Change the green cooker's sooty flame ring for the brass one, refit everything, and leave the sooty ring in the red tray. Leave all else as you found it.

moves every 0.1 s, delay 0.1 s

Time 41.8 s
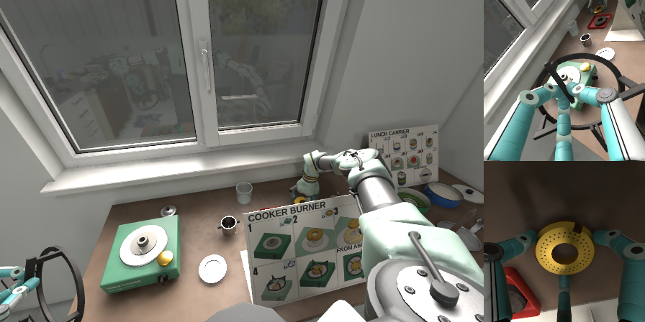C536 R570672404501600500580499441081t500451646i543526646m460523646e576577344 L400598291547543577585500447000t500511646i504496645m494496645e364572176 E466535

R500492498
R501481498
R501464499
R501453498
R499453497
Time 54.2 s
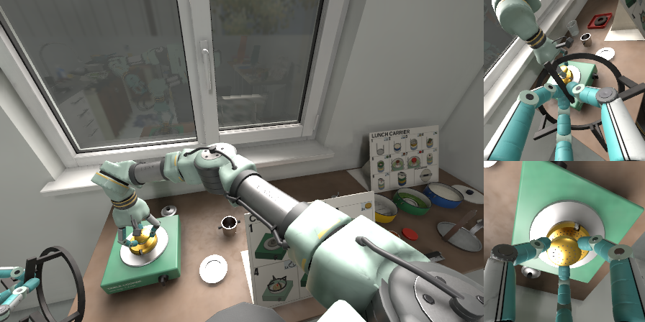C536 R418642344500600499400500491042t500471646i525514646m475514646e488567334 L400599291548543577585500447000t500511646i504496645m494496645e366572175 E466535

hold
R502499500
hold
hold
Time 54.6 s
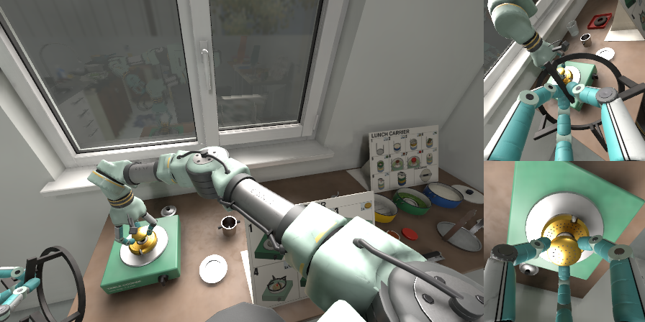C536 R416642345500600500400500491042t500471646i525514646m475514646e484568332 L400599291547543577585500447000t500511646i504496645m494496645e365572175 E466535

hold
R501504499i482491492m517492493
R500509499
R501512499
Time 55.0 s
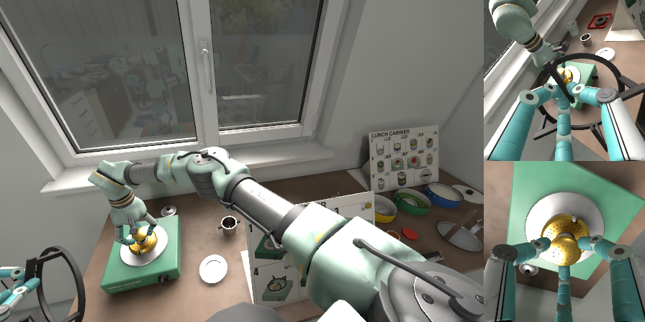C536 R416643345500600500400500491042t500471646i525514646m475514646e484569331 L400599291548543577585500447000t500511646i504496645m494496645e365572175 E466535

R502511500
R503510500
R503509500
R502506500
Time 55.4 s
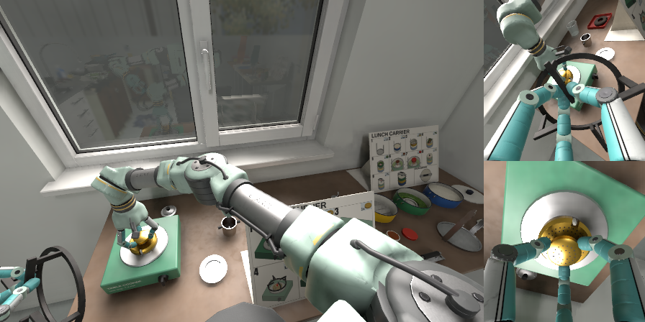C536 R416648346500600500400500491042t500471646i525514646m475514646e483572330 L400599291548543577585500447000t500511646i504496645m494496645e365572175 E466535

hold
hold
Ri482492493
hold
Rt500509497i486494495m513494495
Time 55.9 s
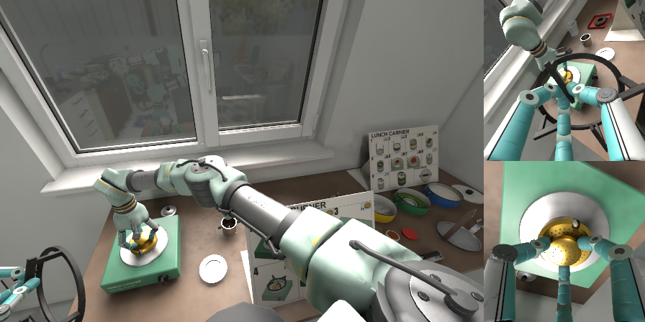C536 R416648346500600500400500491042t500470646i526514646m475514646e483572330 L400599291548543577585500447000t500511646i504496645m494496645e365572176 E466535

R502501500t500503499i495498499m505498499
Rt500499500i501500500m499500500
R502500500t500498500i502501500m498501500
Rt500497500i503502500m497502500
R502499499t500496500i503503500m496503500
R501496499t500487500i511508500m487508500
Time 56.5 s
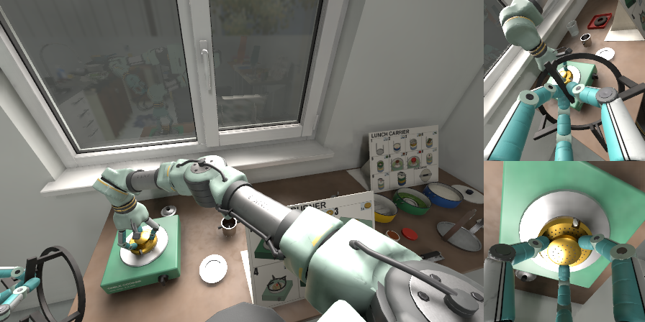C536 R416648346500600500400500491048t500467646i528515646m473515646e483572330 L400599291548543577585500447000t500511646i504496645m494496645e365572176 E466535

R501486499t500484500i514510500m484510500
R504475499t500489500m486508500 L502498501
R518465503t500497500i505503500m495503500 L503499513
R537464506i500500501m500499500 L504502530499501501500
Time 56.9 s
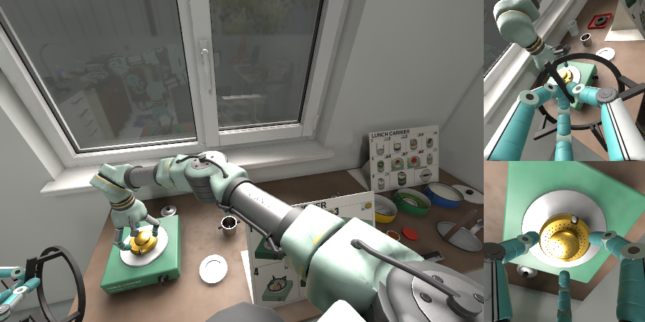C536 R417642346500600500400500491079t500453646i541524646m459524646e485568332 L400599292547543577585500447000t500511646i504496645m494496645e365572176 E466535

R558472512m502498500 L507506552499502502500
R573484514 L510510569498503502500
R579494514i499499500 L513514578498503502500e499520584
R579497512 L514516577499502502500e505517583
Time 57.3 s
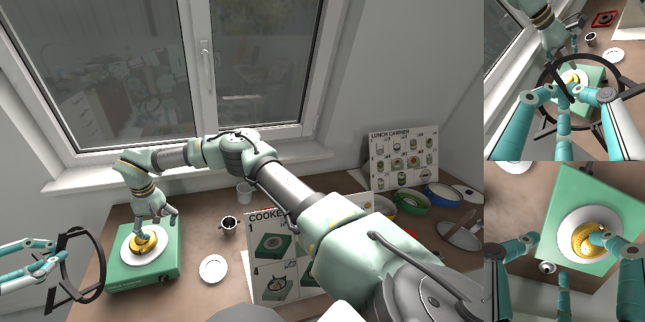C536 R434635350499600501400499491075t500454646i540523647m460522646e501562343 L402602309549545575584500445000t500511646i504496645m494496645e363577192 E466535

R575498509 L514525566499502502500
R570497507 L514533551
R557496505 L511537530
R542495503 L507533513
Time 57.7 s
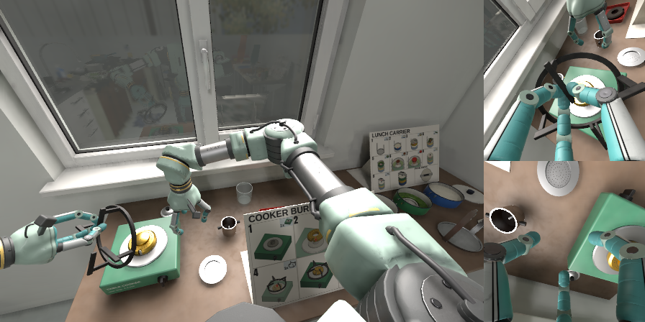C536 R461635353499600500400499491075t500454646i539523647m460522646e531560351 L407613331551547572582501443000t500511646i504496645m494496645e367586218 E466535

R524496501 L502521502
hold
hold
R501499499500500500500
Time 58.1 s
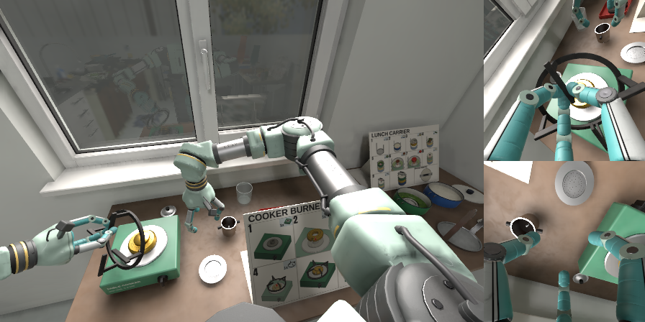C536 R467634354500600500400500491075t500454646i539523647m460522646e536559352 L407619333550547573582501443000t500511646i504496645m494496645e368589220 E466535

hold
L502498498
R501498499 L503498499499500501500
L505503505495500504500
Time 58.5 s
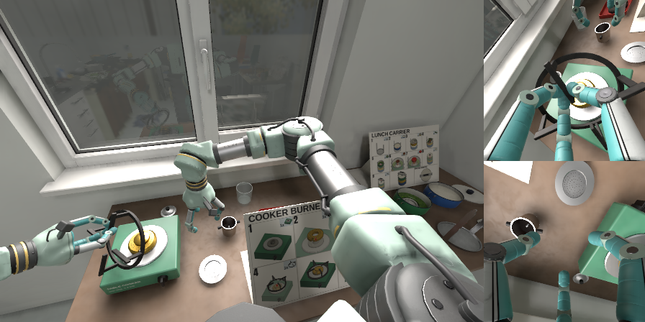C536 R467634353499600500400499491075t500454646i539523647m460522646e536559352 L407619333550547573582501443000t500511646i504496645m494496645e368589219 E466535

L508508512490501508500
L512513519485501511500
L516514524481501512500
L518515527478500513500
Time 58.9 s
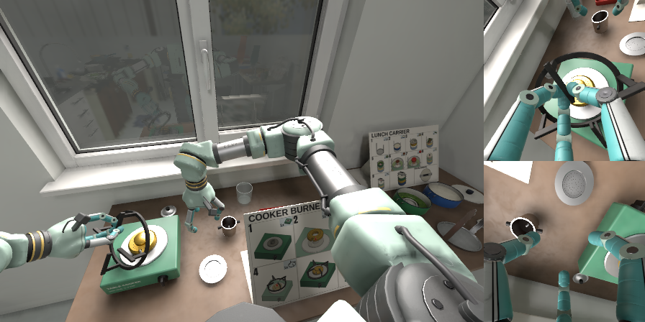C536 R467634354500600500400500491075t500454646i539523647m460522646e536559352 L410623337546560566581501442000t500511646i504496645m494496645e369585227 E466535

L518516527477500514500
L517518526476500515500
L515519524477500515500
L513519521479499514500
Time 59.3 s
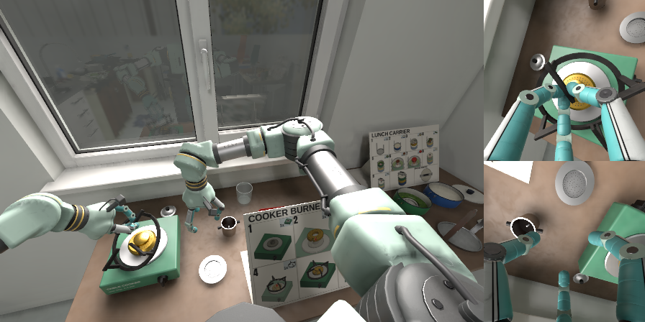C536 R467634353499600500400499491075t500454646i539523647m460522646e536559352 L416631347533584543581498442000t500511646i504496645m494496645e379574253 E466535

L511519518481499513500
L509517516483499511500
L508515514485500510500
L508514511487500508500
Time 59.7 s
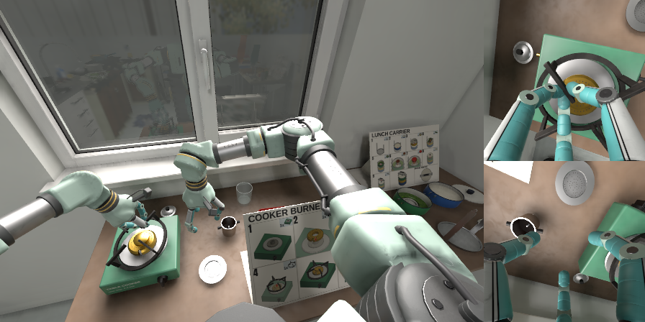C536 R467634353499600500400499491075t500454646i539523647m460522646e536559352 L419639353520595524582497443000t500511646i504496645m494496645e394571269 E466535

L507513508489500507500
L506512506490500506500
L505510505491500506500
hold
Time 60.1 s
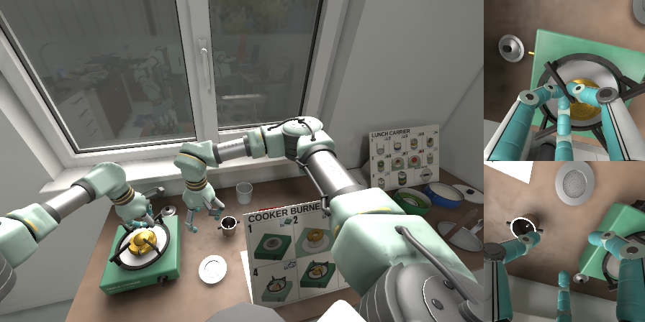C536 R467634353499600500400499491075t500454646i539523647m460522646e536559352 L420644355513599511582496443000t500511646i504496645m494496645e408572279 E466535

L503501500
hold
hold
L501499499t500479488i478515481m523514481
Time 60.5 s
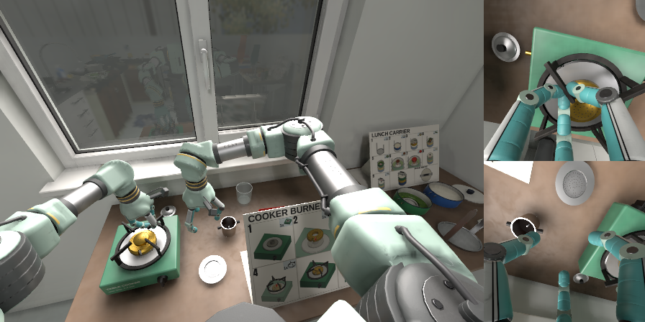C536 R467634353499600500400499491075t500454646i539523647m460522646e536559352 L421645356511599508582496443000t500511646i504496645m494496645e412573281 E466535

Lt500493497i492505495m509505495
Lt500501500i501500500m499500500
Lt500502500i502499500m498499500
L501498497t500503499i502499499m498499499
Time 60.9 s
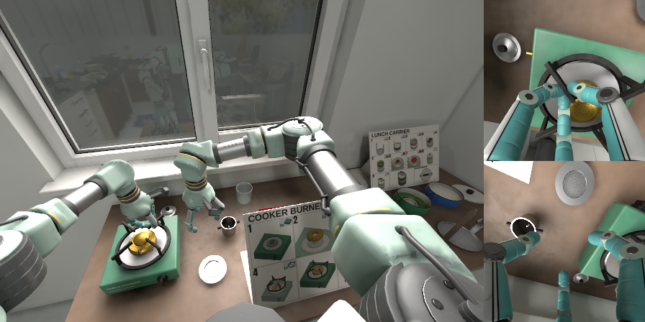C536 R467634353499600500400499491075t500454646i539523647m460522646e536559352 L421645356511599509582496444005t500514647i506494646m492495646e412573281 E466535

L501496497t500503499i503498499m497498499
L501483496t500512499i515493500m489494500
L502468495t500513501i519491501m487493502
L504448490t500508501i514494502
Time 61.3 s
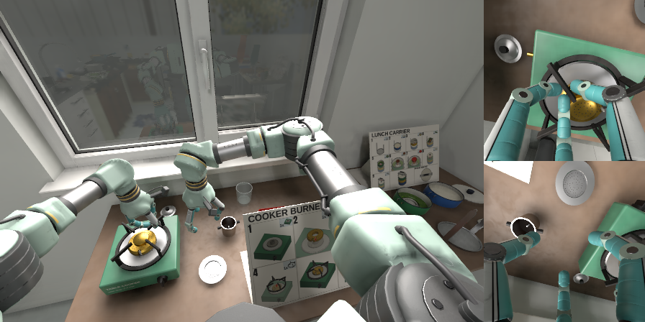C536 R467634353499600500400499491075t500454646i539523647m460522646e536559351 L421642356511599509582496443019t500521646i512491645m487492645e411572280 E466535

L508434483m493496501e476458490
L515430470
L523437457m498499500
L530459446
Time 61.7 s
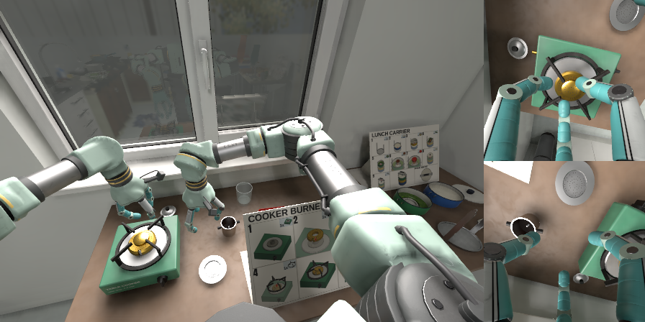C536 R467634353499600500400499491075t500454646i539523647m460522646e536559351 L424621350511599510582497443037t500526647i523486647m478487646e402559277 E466535

L533483441
L528505449
L520516463
L511514480
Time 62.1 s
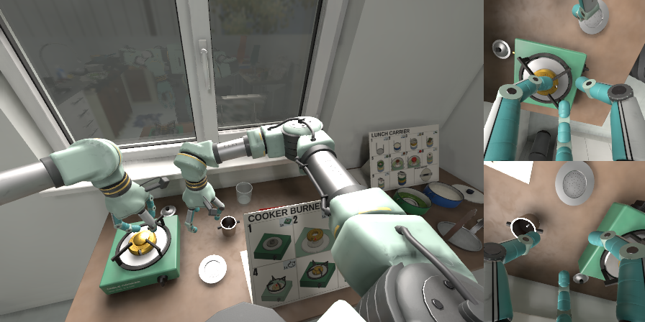C536 R467634354499600500400499491075t500454646i539523647m460522646e536559352 L435617332510599510582497443037t500526647i523486647m477487646e390549267 E466535

L505508491
hold
hold
L500499498
L500499498
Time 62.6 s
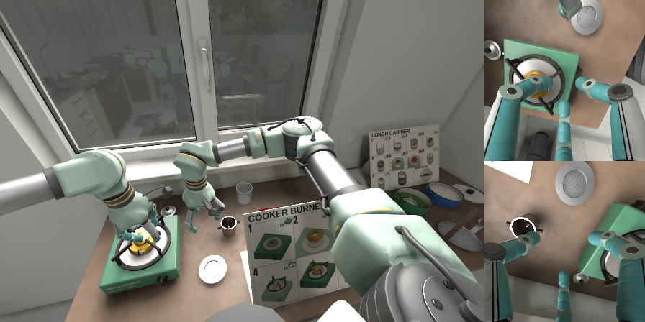C536 R467634353499600500400499491075t500454646i539523647m460522646e536559352 L436619329511599509582496443037t500526647i523486647m477487646e390550267 E466535

hold
hold
L499499498
hold
L499499498
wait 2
